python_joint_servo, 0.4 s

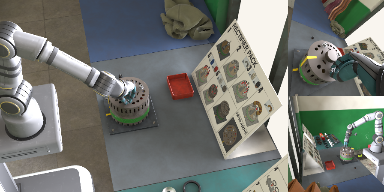R joints 19 2 -4 120 45 48 -89, 433 -52 131, -1 -1 -100, 79 61 -1, 4, tips 12 31 104, 20 50 104, 5 46 104. Torso joints 495. Base. Camera 315 -1001 1279, 12 64 -76, 98 -21 -2
arm.servo_j([0.332, 0.031, -0.067, 2.099, 0.780, 0.831, -1.550])
arm.gripper.move(0.004)
arm.move_thumb(0.012, 0.031, 0.104)
arm.move_index(0.020, 0.050, 0.104)
arm.move_middle(0.005, 0.046, 0.104)
torso.move(0.495)
base.move(0.000, 0.000, 0.000)

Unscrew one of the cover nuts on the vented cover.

arm.servo_j([0.362, 0.223, -0.059, 1.862, 0.716, 1.191, -1.927])
arm.gripper.move(0.000)
arm.move_thumb(0.016, 0.047, 0.098)
arm.move_index(0.018, 0.041, 0.101)
arm.move_middle(0.005, 0.043, 0.102)
